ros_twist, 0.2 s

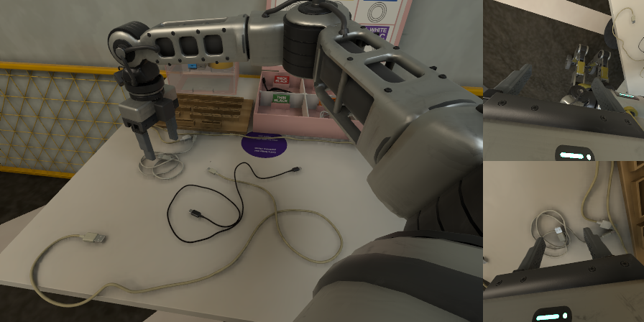R 539 -181 40, 0 1 -100, 43 -90 -1, 70. L 234 330 412, 0 0 -100, 0 -100 0, 110. Base. Head -40 42. Camera 104 -54 363, 57 -48 -67, -64 -77 0

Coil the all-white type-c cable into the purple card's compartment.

right_twist: {linear: {x: 0.007, y: 0.000, z: 0.002}, angular: {x: -0.01, y: 0.02, z: -2.12}}
right_gripper: {position: 0.070}
left_twist: {linear: {x: 0.000, y: 0.000, z: 0.000}, angular: {x: 0.00, y: 0.00, z: 0.00}}
left_gripper: {position: 0.110}
cmd_vel: {linear: {x: 0.000, y: 0.000}, angular: {z: 0.00}}
head: {pan: 0.00, tilt: 0.00}
